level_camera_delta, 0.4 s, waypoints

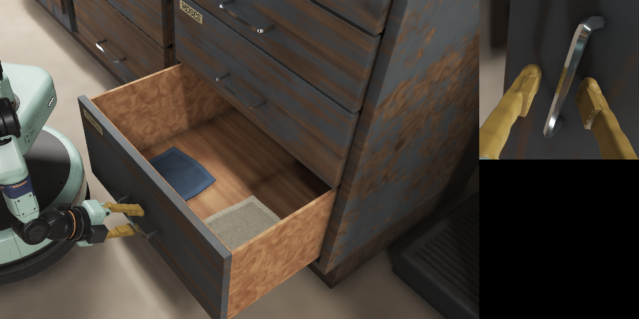R -180 891 714, 70 50 51, 39 -87 31, 36. Camera 1132, 4 70 72, 100 -6 0

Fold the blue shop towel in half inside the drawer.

R485447477500513504500
